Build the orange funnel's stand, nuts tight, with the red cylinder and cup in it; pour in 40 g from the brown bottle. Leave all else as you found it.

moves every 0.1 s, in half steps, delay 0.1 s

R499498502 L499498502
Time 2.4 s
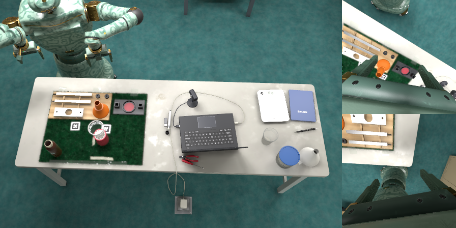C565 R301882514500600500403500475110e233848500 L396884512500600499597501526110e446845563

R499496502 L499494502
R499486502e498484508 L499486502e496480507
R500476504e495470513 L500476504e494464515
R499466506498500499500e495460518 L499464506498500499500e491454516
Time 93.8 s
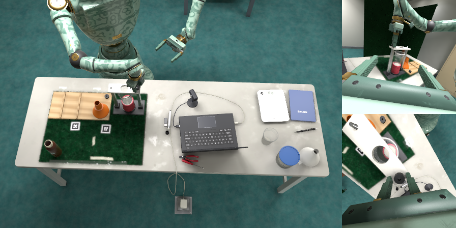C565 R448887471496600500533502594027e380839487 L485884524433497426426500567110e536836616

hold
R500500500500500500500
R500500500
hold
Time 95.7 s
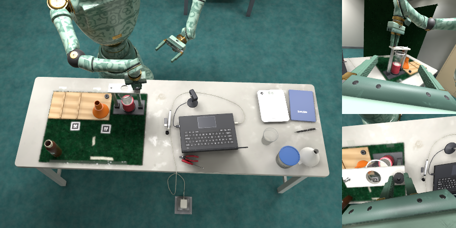C565 R448887471497600500599503490027e379832485 L485884524433497426426500567110e536836616

R497502501497618505500
R497502501498616503500
R497502501498616503500
R499502502498616503500
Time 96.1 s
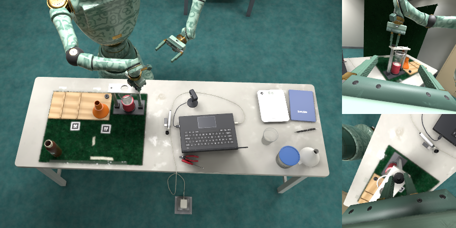C565 R448887471497600500563502423027e379828484 L485884524433497426426500567110e536836616

R499504502498618503500e511468501
R499504502498618503500
R497504501498618503500
R499504502496618503500
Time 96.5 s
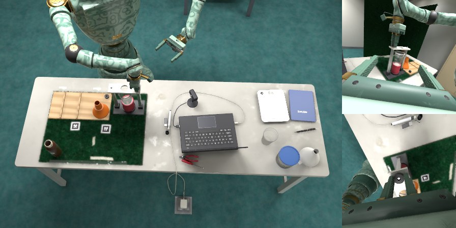C565 R448887471496600500468499405027e380820484 L485884524433497426426500567110e536835616

R499504502496616503500
R499504502496616503500
R498504499495616504500
R498504499495616504500
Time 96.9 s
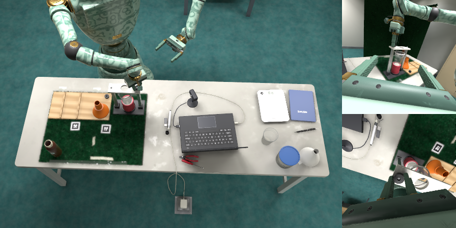C565 R448887471497600500406497465027e381815485 L485884524433497426426500567110e536835616

R498504499495618504500
R499504502498620503500e516466512
R499504502498620503500
R499504502496612503500
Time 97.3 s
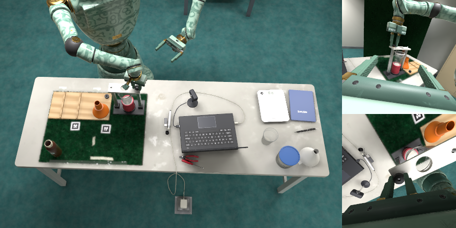C565 R448887471497600500414497550027e384808487 L485884524433497426426500567110e536835616

R497504501496572503500
hold
hold
R499502502502502501500
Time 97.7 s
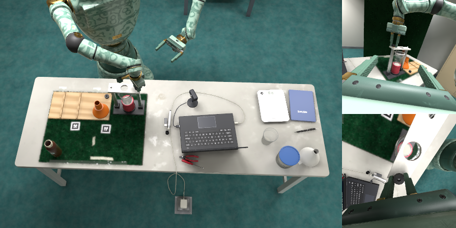C565 R448887471496600499442499581026e385806488 L485884524433497426426500567110e536835616

hold
hold
R498502503501524503500
R498502503499542502500
R498502503500532500500
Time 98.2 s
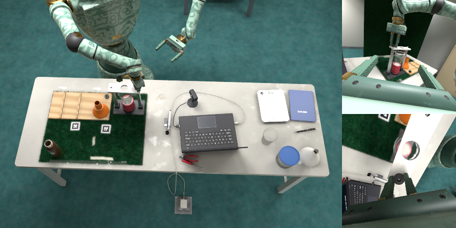C565 R448887471496600499455499589027e385805488 L485884524433497426426500567110e536835616

hold
hold
R499502502501504503513
hold
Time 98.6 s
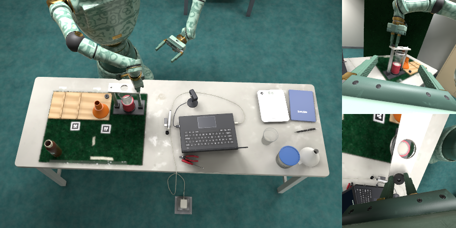C565 R448888471496600499460499591038e386805488 L485884524433497426426500567110e536835616

hold
hold
R499494502
R499474502
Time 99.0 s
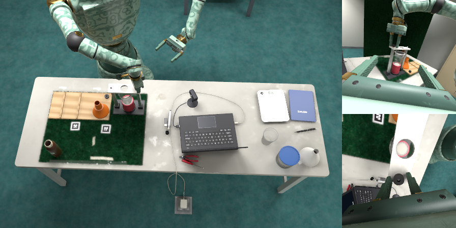C565 R448888471496600500460499592040e386805488 L485884524433497426426500567110e536835616

R496452503500496500500
R486450513500476500500
R470462525498454499500
R456482533498438499500
